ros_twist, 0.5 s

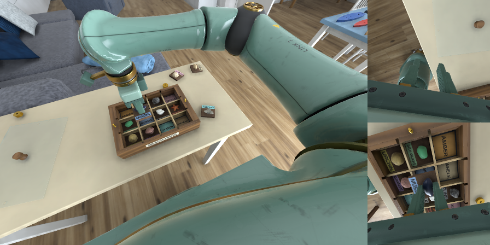R 476 8 897, 0 -1 -100, 100 1 0, 19. L 320 422 977, 0 -1 -100, 84 -54 0, 36. Base. Camera 184 -27 1230, 46 -20 -86, -40 -92 0

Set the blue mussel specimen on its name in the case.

right_twist: {linear: {x: 0.001, y: -0.002, z: -0.059}, angular: {x: -0.13, y: -0.14, z: -0.01}}
right_gripper: {position: 0.000}
left_twist: {linear: {x: 0.000, y: 0.000, z: 0.000}, angular: {x: 0.00, y: 0.00, z: 0.00}}
left_gripper: {position: 0.036}
cmd_vel: {linear: {x: 0.000, y: 0.000}, angular: {z: 0.000}}
